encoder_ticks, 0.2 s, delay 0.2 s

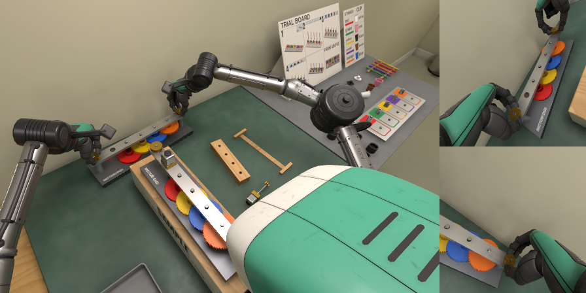R joints 137 28 -108 70 89 -64 42, 735 -125 93, 0 0 -100, 100 4 0, 19, tips 15 30 124, 24 64 125, 6 64 125, -10 40 62, -21 40 56. L joints 122 41 -84 77 89 -68 10, 703 163 91, 0 0 -100, -89 46 0, 19, tips 17 -29 124, 24 -63 125, 6 -63 124, -10 -40 63, -21 -39 57. Torso joints 83. Base. Camera 201 189 621, 48 -46 -75, -62 -78 8
3607,2362,815,2848,3065,1322,2530,19,15,30,124,24,64,125,6,64,125,-10,40,62,-21,40,56,3437,2519,1094,2929,3058,1274,2160,19,17,-29,124,24,-63,125,6,-63,124,-10,-40,63,-21,-39,57,83,0,0,2048

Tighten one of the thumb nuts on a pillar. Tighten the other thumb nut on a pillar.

3634,2303,755,2830,3033,1260,2752,3,18,57,114,22,50,120,5,53,120,-10,40,58,-21,40,53,3397,2491,1144,2834,3176,1246,1881,4,18,-62,110,21,-47,119,5,-47,117,-10,-40,59,-21,-40,54,86,0,0,2048
